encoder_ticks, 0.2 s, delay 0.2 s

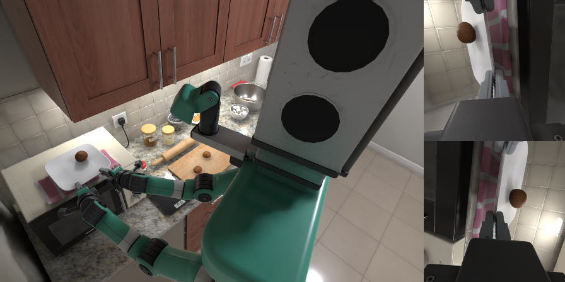R joints -28 52 47 -44 -46 -41, 661 13 317, 91 -8 -40, 40 -4 92, 3. L joints -1 46 60 27 -44 -118, 683 115 317, 86 -32 -40, -38 13 -92, 4. Torso joints 565. Base. Camera 4 403 1140, 30 -67 -68, -87 -48 8
1732,2641,2580,1547,1529,1581,3,2039,2567,2731,2354,1551,708,4,565,0,0,2048

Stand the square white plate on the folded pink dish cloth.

1718,2648,2500,1484,1581,1661,0,2054,2543,2716,2385,1583,664,0,565,0,0,2048
